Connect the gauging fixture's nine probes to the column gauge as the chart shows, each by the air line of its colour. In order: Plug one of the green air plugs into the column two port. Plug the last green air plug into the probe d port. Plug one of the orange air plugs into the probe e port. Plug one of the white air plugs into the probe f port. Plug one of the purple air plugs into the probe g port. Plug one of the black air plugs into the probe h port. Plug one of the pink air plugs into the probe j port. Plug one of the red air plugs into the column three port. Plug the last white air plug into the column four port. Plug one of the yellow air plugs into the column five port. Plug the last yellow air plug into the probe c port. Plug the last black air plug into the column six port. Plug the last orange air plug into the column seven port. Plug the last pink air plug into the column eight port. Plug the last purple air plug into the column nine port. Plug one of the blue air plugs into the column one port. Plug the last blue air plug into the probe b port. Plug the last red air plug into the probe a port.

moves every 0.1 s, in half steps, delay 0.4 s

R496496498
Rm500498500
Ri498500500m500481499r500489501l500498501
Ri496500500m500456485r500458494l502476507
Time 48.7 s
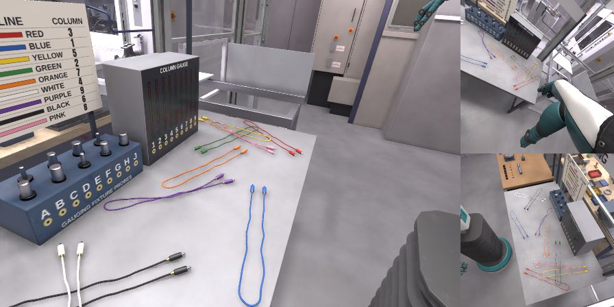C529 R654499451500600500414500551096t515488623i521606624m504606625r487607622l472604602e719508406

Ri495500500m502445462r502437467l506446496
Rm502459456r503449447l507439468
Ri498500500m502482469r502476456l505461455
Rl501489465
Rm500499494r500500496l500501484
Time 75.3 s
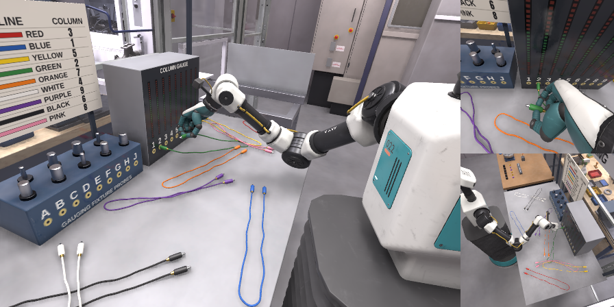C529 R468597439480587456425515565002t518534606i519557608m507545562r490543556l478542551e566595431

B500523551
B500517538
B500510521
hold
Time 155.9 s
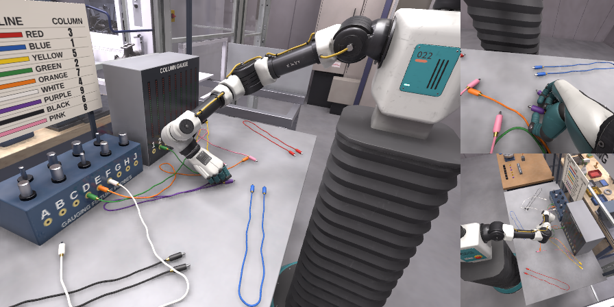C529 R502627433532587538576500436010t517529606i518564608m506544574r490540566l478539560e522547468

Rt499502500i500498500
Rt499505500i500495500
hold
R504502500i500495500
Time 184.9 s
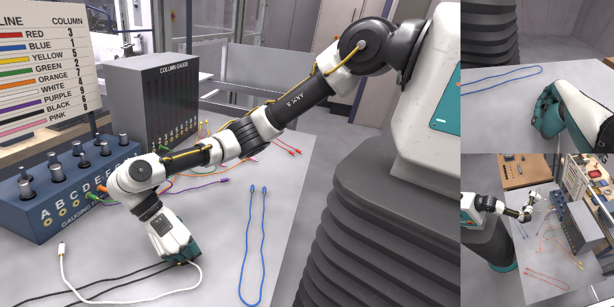C529 R490623353541587528556500417000t518540604i520552605m506543567r490540560l479540554e519571399

Rt501509494i501492495m500500497r500500497l501501498
Rt502513491i502488492
Rt502512492i502489493r500500498
Rt502506495i501495495
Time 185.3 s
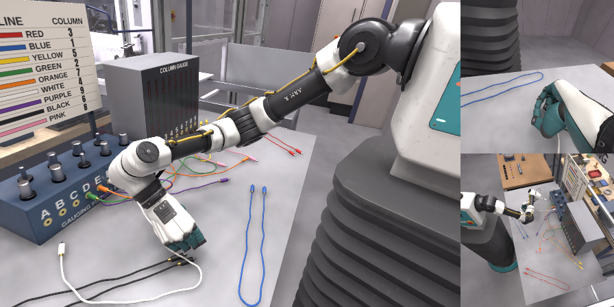C529 R492616353541587528556500417000t517541608i520552608m506543574r490540566l478539559e518566406

Rt501496499i500505499m500500502r500500502l500500501
Rt500488500i498513500l500500502
Ri498513501m500500503r500500502
Rt500491501i498509501
Rr500500501
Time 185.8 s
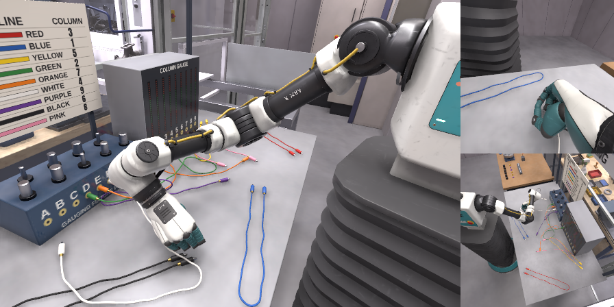C529 R492616354541587528556500417000t517541606i519551607m506543571r490540563l479540557e518566406

hold
Rl500499500
R499496497
R494496493
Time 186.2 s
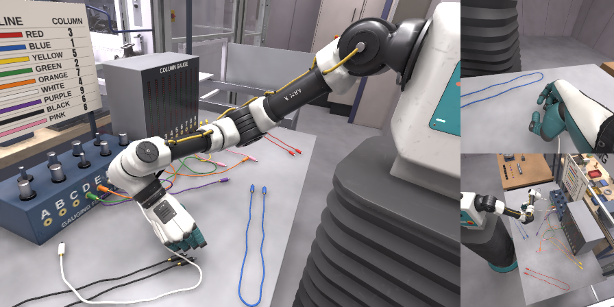C529 R492616353541587528556500417009t517530606i518564607m506543574r490540565l479540559e518566406

R476498484
R465498475
R471498475
R485496485
hold
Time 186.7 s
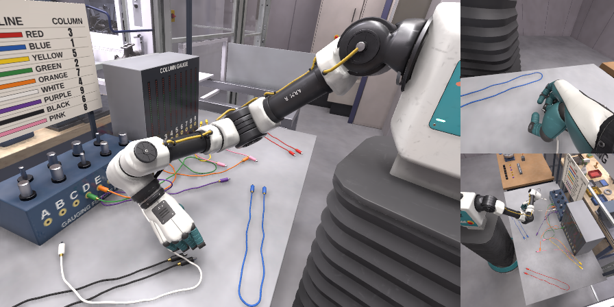C529 R490616353541587528556500417010t518529606i518565607m506543574r490540566l479539559e518566405

hold
hold
hold
hold
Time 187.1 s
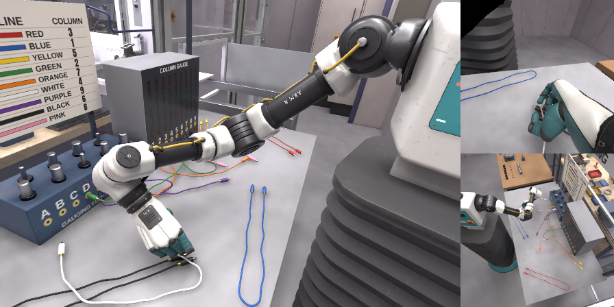C529 R485616349542586528556500417010t518529606i518565607m506543574r490540566l479539559e516568396

R492488503502506505500t499494500i499506500
R481478505503512510500t498485504i498517506
R473478508503516514500t498482513i497524517
R472484510505516515500t498479517i498520516
R469490511504518517500t500486512i500511509
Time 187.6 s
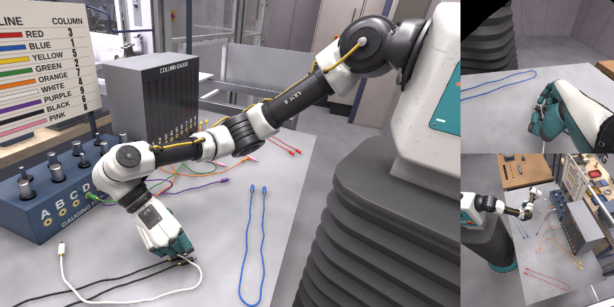C529 R485616349541587528556500417010t518529606i518565607m506543574r490540566l479539559e516568396

R470492509505518515500t500492505
R475498507504514512500
R483508504503510510500t501499500
R492524503t500499500
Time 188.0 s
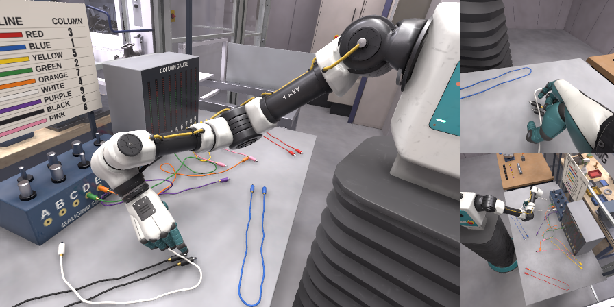C529 R480613351537589527548506413042t516510619i514590623m506543574r490540566l479539559e514565401

R500534500501502503500t499500500
R506530500t499500500
R510520502
R522510509
